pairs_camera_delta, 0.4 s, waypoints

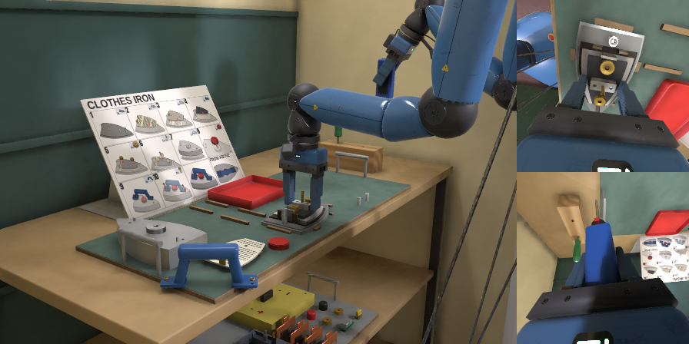R 339 -256 1513, -46 78 44, -44 23 -87, 46. L 97 65 1220, -1 97 26, -81 -16 57, 56. Base. Camera 427, 1 -97 -26

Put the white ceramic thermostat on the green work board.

R: position x=+0 y=-1 z=+0 grip=-10 | L: position x=+0 y=+0 z=+0 grip=-40 | base forward=+0 left=+0 turn_left=+0.0
